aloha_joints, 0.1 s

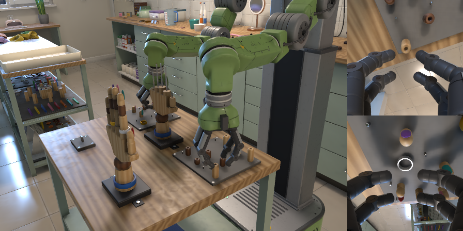R joints -9 2 19 79 119 130 146, 477 -196 818, -3 -24 -97, 99 -12 0, 32, tips 18 -24 131, 18 24 131, -18 24 131, -18 -24 131. L joints 12 14 41 38 38 -115 5, 579 301 857, 0 0 -100, -93 37 0, 28, tips 19 22 146, 18 -22 147, -18 -22 146, -18 21 146. Torso joints 770. Base. Camera 1010 800 1269, -48 -78 -40, -84 54 -5
[0.205, 0.245, 0.720, 0.671, 0.659, -1.999, 0.082, 0.22, 0.019, 0.022, 0.146, 0.018, -0.022, 0.147, -0.018, -0.022, 0.146, -0.018, 0.021, 0.146, -0.151, 0.033, 0.334, 1.383, 2.077, 2.275, 2.541, 0.25, 0.018, -0.024, 0.131, 0.018, 0.024, 0.131, -0.018, 0.024, 0.131, -0.018, -0.024, 0.131, 0.770, 0.000, 0.000, 0.000]

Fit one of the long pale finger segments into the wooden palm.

[0.204, 0.248, 0.707, 0.669, 0.651, -1.983, 0.074, 0.23, 0.019, 0.021, 0.147, 0.018, -0.023, 0.147, -0.018, -0.021, 0.146, -0.018, 0.021, 0.146, -0.151, 0.033, 0.334, 1.383, 2.077, 2.276, 2.541, 0.25, 0.018, -0.024, 0.131, 0.018, 0.024, 0.131, -0.018, 0.024, 0.131, -0.018, -0.024, 0.131, 0.770, 0.000, 0.000, 0.000]
